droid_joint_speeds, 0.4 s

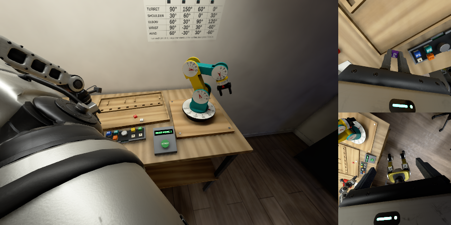R joints 156 -5 -140 45 -12 113 -146, 402 -41 536, 0 0 -100, 0 -100 0, 110. L joints 29 130 -87 113 117 -36 -18, 110 569 71, 0 1 -100, 21 -98 -1, 17. Torso joints 459. Base. Head 45 43. Camera 99 58 477, 52 52 -68, 71 -71 0

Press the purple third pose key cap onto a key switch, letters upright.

[0.00, 0.00, 0.00, 0.00, 0.00, 0.00, 0.00, 0.00, -0.12, 0.19, 0.07, 0.73, -0.67, 0.24, -0.63, 0.91, 0.000, 0.000, 0.000, 0.000, 0.00, 0.00]
